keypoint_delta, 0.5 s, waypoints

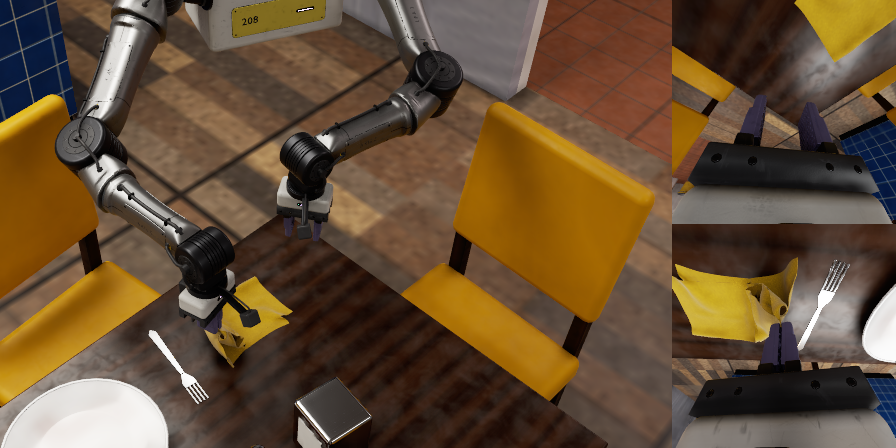R -150 1256 981, 0 100 0, -48 0 -88, 1. L 9 1217 1183, 0 100 1, -98 0 18, 42. Base. Camera 2103, 4 71 70, 100 -6 0

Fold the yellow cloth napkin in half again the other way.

R500499500497501496501501503 L480570451515500517485500479 B500500500
